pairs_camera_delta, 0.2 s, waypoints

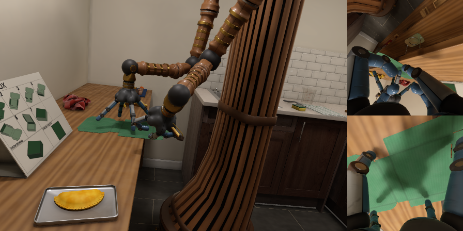R -254 28 1313, -12 95 28, 49 30 -82, 195, tips 0 -110 179, 146 0 158, 0 110 179, -146 0 157. L -99 87 1088, -42 57 71, -5 76 -64, 15, tips 0 0 178, 34 0 132, 0 -34 132, -34 0 132. Camera 1297, 13 -95 -28

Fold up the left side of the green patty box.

R: position x=+14 y=+2 z=+4 rotation rx=+1.0 ry=-7.1 rz=-2.1 thumb thumb_x=+0 thumb_y=+1 thumb_z=+0 index index_x=+0 index_y=+0 index_z=+1 middle middle_x=+0 middle_y=+0 middle_z=+0 ring ring_x=+0 ring_y=+0 ring_z=+0 | L: position x=+0 y=+0 z=+0 grip=+1 thumb thumb_x=+0 thumb_y=+0 thumb_z=+0 index index_x=-1 index_y=+0 index_z=+1 middle middle_x=+0 middle_y=+0 middle_z=+0 ring ring_x=+0 ring_y=+0 ring_z=+0
